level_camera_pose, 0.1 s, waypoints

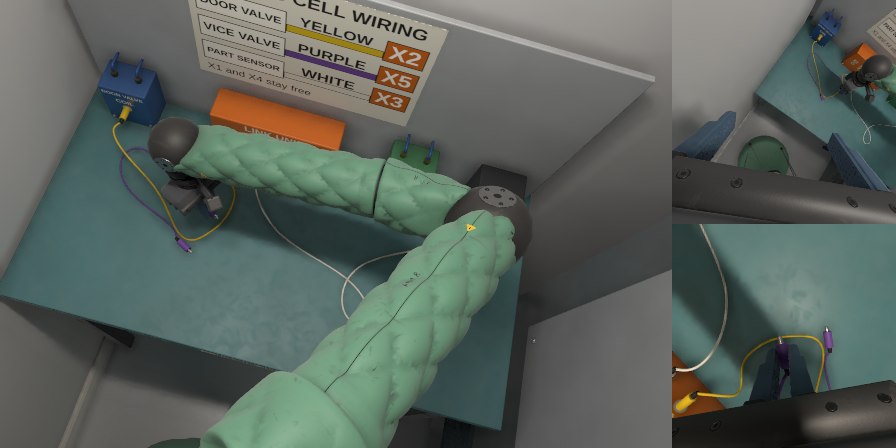R -130 1009 404, 16 98 -13, -64 0 -76, 12. L -443 578 135, 4 90 43, 98 -11 14, 110. Camera 1106, 11 93 35, 99 -12 0
R468752351516598487436500424012 L389644284504590543598489514110

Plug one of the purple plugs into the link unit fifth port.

R479747353520598496480500402000
